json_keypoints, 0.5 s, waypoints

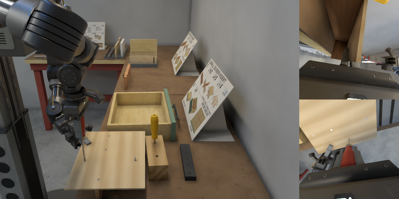R 316 -277 1013, 0 0 -100, -2 -100 0, 27. L 303 -172 887, 68 -73 0, 0 0 100, 5. Base. Camera 560 -995 1469, -1 91 -42, 100 2 0
{"right": {"points": [315.4, -276.1, 1132.6, 316.2, -253.3, 1012.5, 315.1, -300.0, 1012.7]}, "left": {"points": [221.2, -83.7, 887.4, 302.7, -171.7, 899.8, 302.7, -171.8, 875.0]}, "base": [0.0, 0.0, 0.000]}

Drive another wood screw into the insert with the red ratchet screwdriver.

{"right": {"points": [317.0, -274.6, 1126.3, 326.6, -271.7, 1006.3, 307.5, -277.6, 1006.3]}, "left": {"points": [221.9, -84.0, 886.5, 303.5, -172.0, 896.3, 303.4, -172.0, 876.3]}, "base": [-0.2, 0.0, 0.000]}
